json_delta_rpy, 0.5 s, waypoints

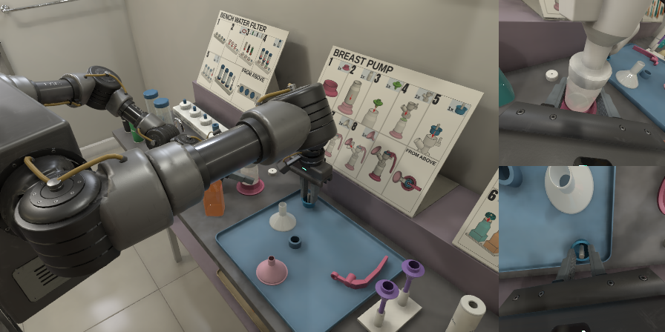R 642 -218 38, 0 0 -100, 10 99 0, 24. L 605 -35 50, 52 -77 -37, -83 -55 0, 51. Base. Camera -8 -644 710, 57 57 -59, 68 -74 -6

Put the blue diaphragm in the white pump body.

{"right": {"position": {"x": -0.3, "y": 0.4, "z": 0.0}, "rotation": {"roll": 0.0, "pitch": 0.0, "yaw": -0.5}, "grip": 0.03}, "left": {"position": {"x": -0.1, "y": 0.0, "z": 0.0}, "grip": 0.42}}
